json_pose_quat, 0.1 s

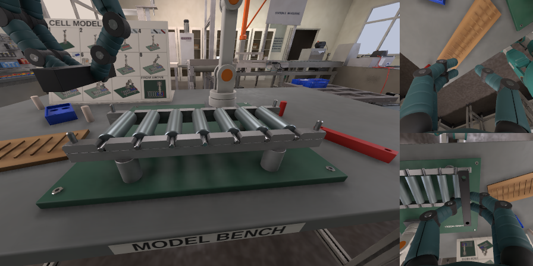R 350 148 128, -1 5 -100, -17 98 5, 10, tips 0 -15 145, 12 12 145, -12 12 145. L 302 398 189, 0 0 -100, -51 -86 0, 31, tips 0 25 145, 12 -24 146, -12 -23 147. Base. Head 3 30. Camera 188 5 138, 87 5 -50, 6 -100 0
{"right": {"position": [0.350, 0.148, 0.128], "rotation": [0.002, 0.088, -0.996, -0.026], "gripper": 0.010, "thumb": [0.000, -0.015, 0.145], "index": [0.012, 0.012, 0.145], "middle": [-0.012, 0.012, 0.145]}, "left": {"position": [0.302, 0.398, 0.189], "rotation": [0.000, 0.964, -0.265, 0.000], "gripper": 0.031, "thumb": [0.000, 0.025, 0.145], "index": [0.012, -0.024, 0.146], "middle": [-0.012, -0.023, 0.147]}, "base": [0.000, 0.000, 0.000], "head": [0.060, 0.522]}

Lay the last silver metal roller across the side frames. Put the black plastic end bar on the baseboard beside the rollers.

{"right": {"position": [0.347, 0.153, 0.117], "rotation": [0.002, 0.086, -0.996, -0.026], "gripper": 0.000, "thumb": [0.000, 0.005, 0.136], "index": [0.012, -0.005, 0.137], "middle": [-0.012, -0.004, 0.138]}, "left": {"index": [0.012, -0.023, 0.147]}, "head": [0.059, 0.520]}
